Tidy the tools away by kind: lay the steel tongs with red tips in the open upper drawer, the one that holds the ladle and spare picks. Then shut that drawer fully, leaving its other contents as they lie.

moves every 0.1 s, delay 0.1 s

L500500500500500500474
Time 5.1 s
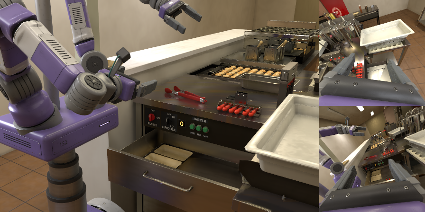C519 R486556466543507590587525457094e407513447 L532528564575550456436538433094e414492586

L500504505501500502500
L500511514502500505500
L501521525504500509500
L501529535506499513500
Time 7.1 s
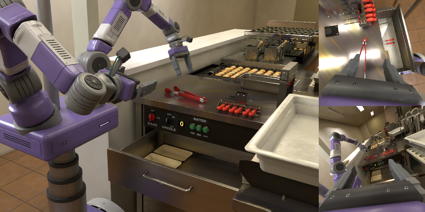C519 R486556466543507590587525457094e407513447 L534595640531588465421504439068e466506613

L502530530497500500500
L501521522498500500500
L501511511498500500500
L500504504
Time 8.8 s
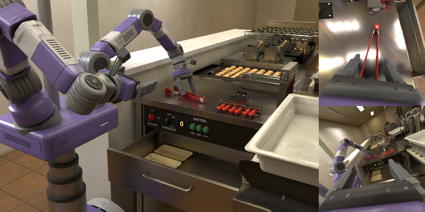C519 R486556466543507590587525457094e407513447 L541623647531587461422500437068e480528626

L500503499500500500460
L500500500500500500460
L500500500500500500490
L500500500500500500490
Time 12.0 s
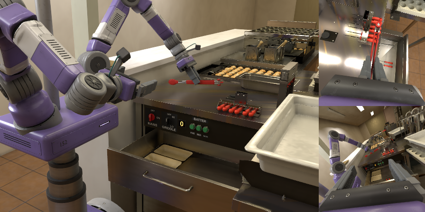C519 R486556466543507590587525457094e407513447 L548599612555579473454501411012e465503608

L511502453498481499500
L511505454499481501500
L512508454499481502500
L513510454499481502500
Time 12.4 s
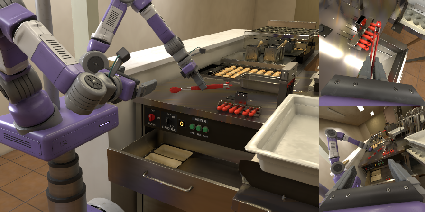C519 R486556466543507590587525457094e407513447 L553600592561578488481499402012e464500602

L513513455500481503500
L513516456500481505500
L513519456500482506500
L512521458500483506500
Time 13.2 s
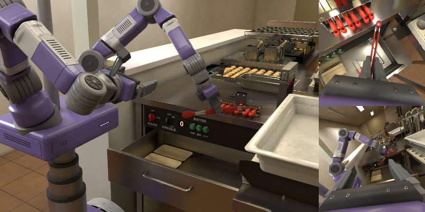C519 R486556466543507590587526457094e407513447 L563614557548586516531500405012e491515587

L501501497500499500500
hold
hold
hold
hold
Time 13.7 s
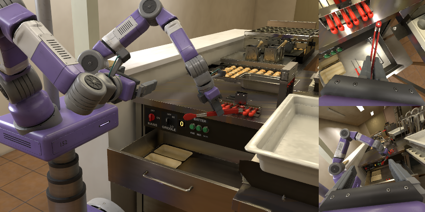C519 R486556466543507590587525457094e407513447 L563615556547587517533500405012e493517585

L500499501
hold
L500500501
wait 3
L500509500
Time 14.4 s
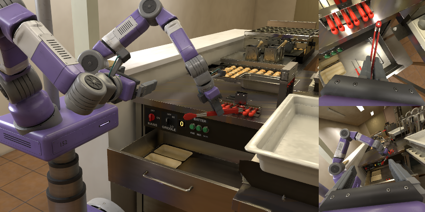C519 R486556466543507590587525457094e407513447 L564615556547587517533500405012e493516585

L500520500
L500534501
L500544501e519526497
L500550502
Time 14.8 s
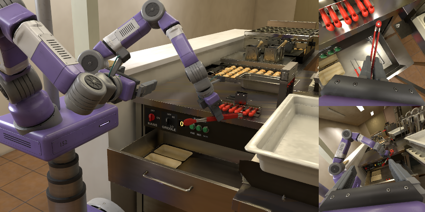C519 R486556466543507590587525457094e407513447 L564623556547587517533500405012e497521584

L500552502
L500553502499500500500
L500553502
L500553502
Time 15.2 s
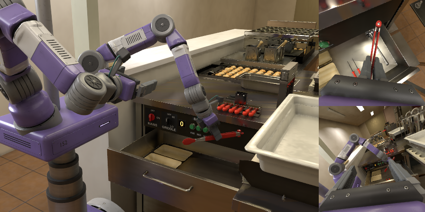C519 R486556466543507590587525457094e407513447 L564646557547587516533500406012e506535582

L500553501
L500552502500498500500
L500551504500496500500
L502547506500491500500
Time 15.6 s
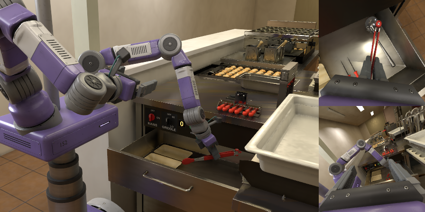C519 R486556466543507590587525457094e407513447 L564669558546587517534500406012e512554579

L503542508500485500500
L503534509500482500500
L503528509500482499500
L503525509500482499500
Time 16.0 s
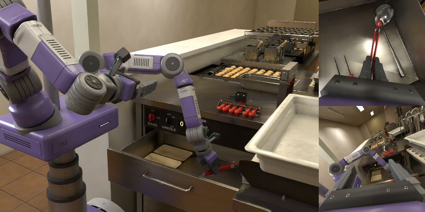C519 R486556466543507590587525457094e407513447 L565687561542587526551500414012e514572576

L502525509500482500500
L502526508500484500500
L502526505500487500500
L501523503500493500500
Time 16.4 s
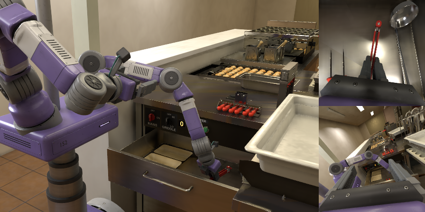C519 R486556466543507590587525457094e407513447 L566699565535587536572500431012e512587572

L500517502500497500540
L500509501500499500540
L500503500500500500540
L500500499500500500540
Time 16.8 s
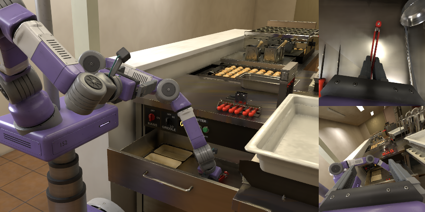C519 R486556466543507590587525457094e407513447 L566706566531587538577500436012e509596570

L500500499500500499540
L500500500500500499530
hold
L500500500
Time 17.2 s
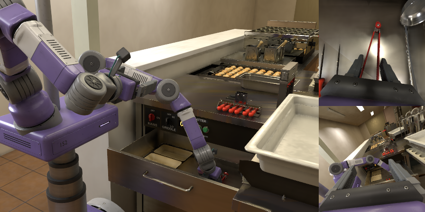C519 R486556466543507590587525457094e407513447 L566706566532587538577500436052e509596570

hold
hold
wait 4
L500500499
hold
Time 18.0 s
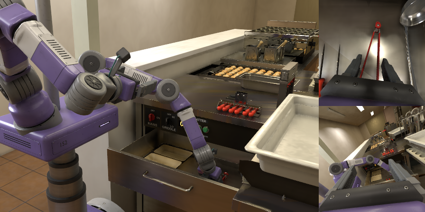C519 R486556466543507590587525457094e407513447 L566706566532587538577500436058e509596570

hold
hold
L499491499
L497480497
L495466493
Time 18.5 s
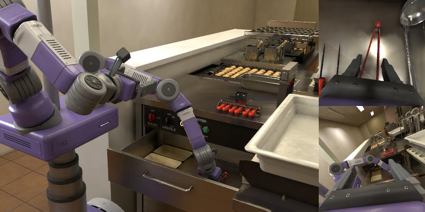C519 R486556466543507590587525457094e407513447 L566705565532587538577500436058e510595570

L491458490501500500460
L487455485501500499460
L482456481502500499460
L478459476503500498500
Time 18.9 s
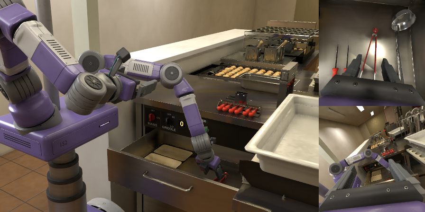C519 R486556466543507590587525457094e407513447 L562689561533586539577499436058e513577571

L474462473504500498500
L472465470504499497460
L471467470504499497467
L469472469505500497500
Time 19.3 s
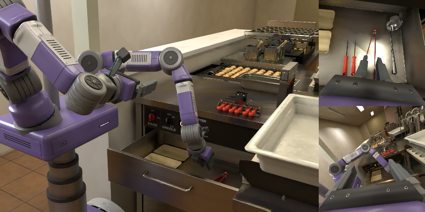C519 R486556466543507590587525457094e407513447 L552672550536583542576499436018e513562565

L467476467505500497500
L464483465505500496500
L463489466505500496500
L462495466505499496500e489510463
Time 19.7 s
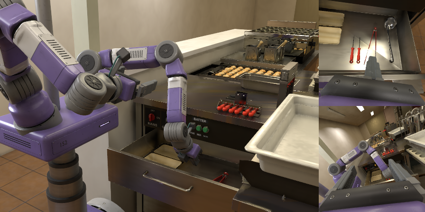C519 R486556466543507590587525457094e407513447 L538662536541578548576499435000e510556553

L462501466505499496500e487516462
L462510467505500496500e484523460
L465519470505500497500
L473532480504500498500
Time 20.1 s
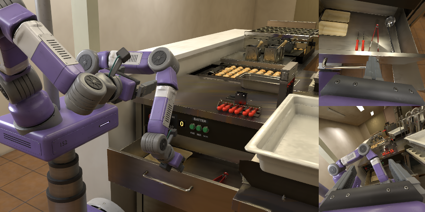C519 R486556466543507590587525457094e407513447 L521662522545572553577499436000e504562537

L483544490502500498500
L492549499
L499546506
L505535512
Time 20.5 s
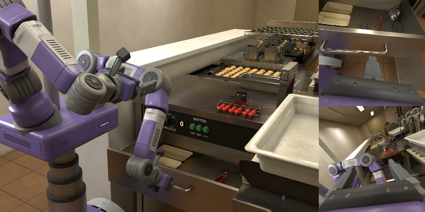C519 R486556466543507590587525457094e407513447 L513679516547568556577500436000e497579526

L507522514
L505509509
L502503503
hold
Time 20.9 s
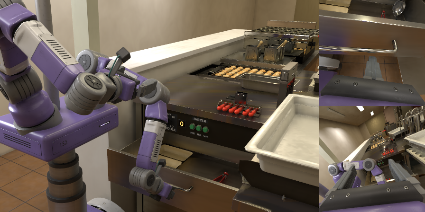C519 R486556466543507590587525457094e407513447 L515689521547568556577500436000e497586528

hold
L505500507
L510500515
L514500522e513497519
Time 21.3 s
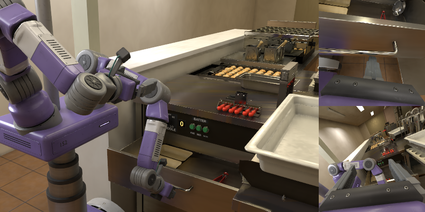C519 R486556466543507590587525457094e407513447 L517689523547568556577500436000e497586529

L517499527e516497525
L523499537
L526499542
L527499543
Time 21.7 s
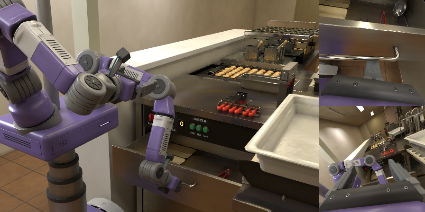C519 R486556466543507590587525457094e407513447 L524689535547569556577500436000e503585537

L527500543
L527500543
L527500544
L527499544
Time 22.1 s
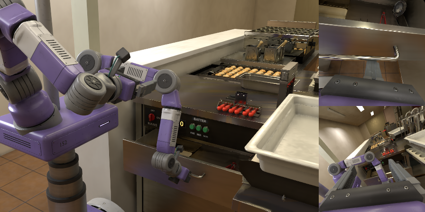C519 R486556466543507590587525457094e407513447 L535690552547568556577500436000e509581549

L527499544
L527499544
L527499543
L527499542
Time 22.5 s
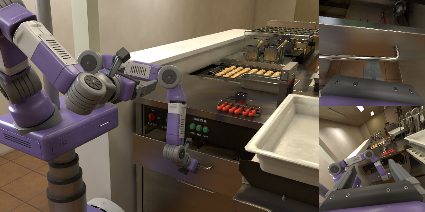C519 R486556466543507590587525457094e407513447 L546690570547569556577500436000e512579560

L525499540
L521499533
L516499526
L512499518
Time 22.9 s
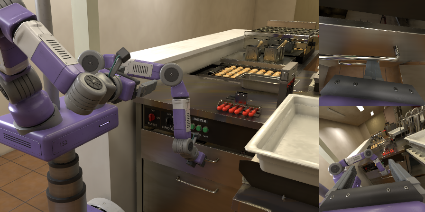C519 R486556466543507590587525457094e407513447 L555690584547568556577500436000e513578569

L509499514
L505499508
L502500503
hold
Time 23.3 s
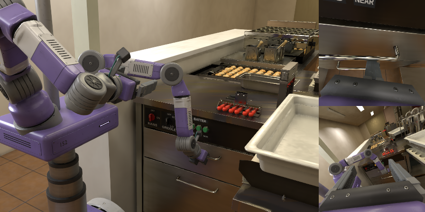C519 R486556466543507590587525457094e407513447 L557689589547568556577500436000e513578573

hold
L502500503
L503500505
L504500505
hold
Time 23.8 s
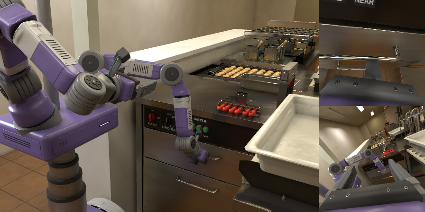C519 R486556466543507590587525457094e407513447 L557689589547568556577500436000e513578573

hold
L500499499
L495497491501500500540
L486493479500500500540
L479489470500500500540
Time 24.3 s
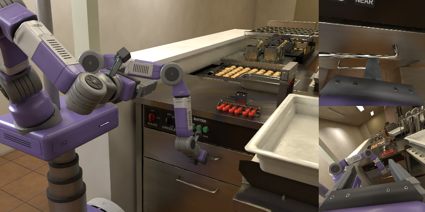C519 R486556466543507590587525457094e407513447 L556689586547568557577500436000e513578572

L477483469500500500540
L476477471500500501540
L477474475500500500540
L479476479500500500540
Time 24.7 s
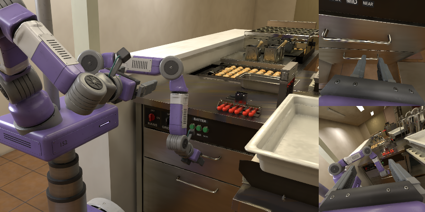C519 R486556466543507590587525457094e407513447 L546680574547568556577500436042e513571566

L484482485500500500540
L490488489500500500531
L495494495
hold
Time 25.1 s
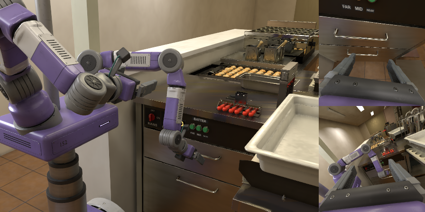C519 R486556466543507590587525457094e407513447 L540673568547568556577500436094e513564562

hold
hold
hold
hold
